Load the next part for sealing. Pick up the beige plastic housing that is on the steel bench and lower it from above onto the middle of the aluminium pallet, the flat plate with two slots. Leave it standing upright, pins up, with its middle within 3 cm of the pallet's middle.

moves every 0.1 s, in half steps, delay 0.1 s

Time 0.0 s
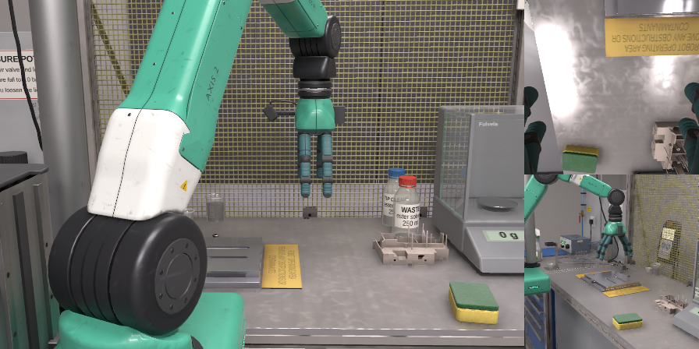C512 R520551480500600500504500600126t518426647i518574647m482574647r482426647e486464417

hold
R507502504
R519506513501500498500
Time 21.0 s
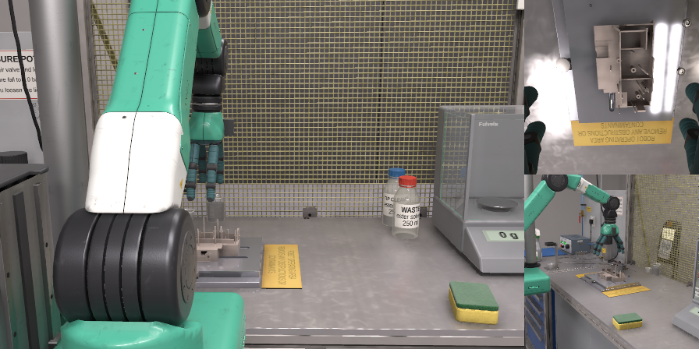C512 R469559504496600501505500600126t519426646i518574646m482574647r482426647e467471433

done
